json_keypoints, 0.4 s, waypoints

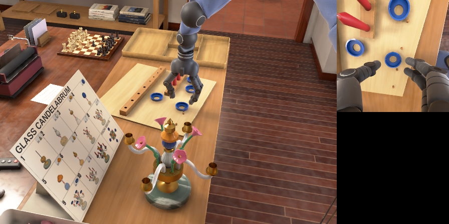R 346 -791 69, 1 0 -100, -72 69 -1, 62, tips 0 -43 177, 15 41 178, -15 41 178. Base. Camera 961 223 861, -38 -71 -59, -89 46 3
{"arm": {"points": [344.7, -791.1, 188.8, 375.1, -819.7, 69.1, 316.2, -763.1, 68.5], "thumb": [0.0, -43.0, 176.5], "index": [15.2, 41.3, 177.9], "middle": [-15.2, 41.1, 177.7]}, "base": [0.0, 0.0, 0.000]}

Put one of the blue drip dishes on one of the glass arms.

{"arm": {"points": [343.7, -791.0, 150.4, 373.9, -819.7, 30.6, 315.1, -762.3, 30.2], "thumb": [0.0, -42.5, 176.0], "index": [15.2, 41.2, 177.8], "middle": [-15.2, 41.0, 177.6]}}
